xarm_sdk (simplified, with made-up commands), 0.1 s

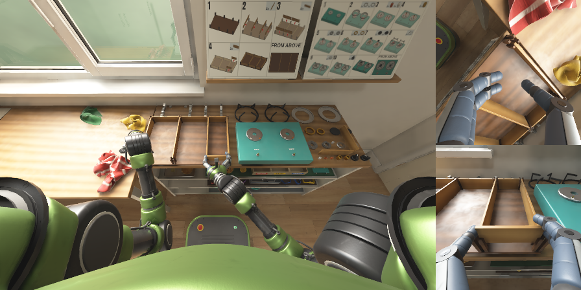R 449 4 862, 91 -1 -41, 3 -100 9, 99, tips 0 -59 146, 12 50 149, -12 63 147. L 475 363 902, 20 16 -97, 75 61 26, 32, tips 0 31 146, 12 -18 147, -12 -18 146. Base. Head 0 58. Camera 101 0 1539, 53 0 -85, 0 -100 0
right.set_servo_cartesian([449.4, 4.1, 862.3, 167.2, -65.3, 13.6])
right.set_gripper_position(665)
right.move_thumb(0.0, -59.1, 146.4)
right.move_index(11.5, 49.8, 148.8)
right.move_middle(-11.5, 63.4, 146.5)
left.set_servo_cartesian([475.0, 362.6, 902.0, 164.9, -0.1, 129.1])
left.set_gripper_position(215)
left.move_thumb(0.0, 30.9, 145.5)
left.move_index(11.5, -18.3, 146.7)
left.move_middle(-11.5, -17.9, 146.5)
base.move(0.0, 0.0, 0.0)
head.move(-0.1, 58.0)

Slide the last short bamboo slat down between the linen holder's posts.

right.set_servo_cartesian([449.0, 4.1, 861.8, 167.3, -65.3, 13.6])
right.set_gripper_position(563)
right.move_thumb(0.0, -53.6, 146.9)
right.move_index(11.5, 50.1, 148.8)
right.move_middle(-11.5, 53.9, 148.0)
left.set_servo_cartesian([474.8, 362.8, 902.1, 165.0, -0.1, 129.1])
left.set_gripper_position(212)
left.move_thumb(0.0, 31.5, 145.7)
left.move_index(11.5, -19.0, 146.8)
left.move_middle(-11.5, -17.8, 146.5)
base.move(0.2, 0.2, 0.0)
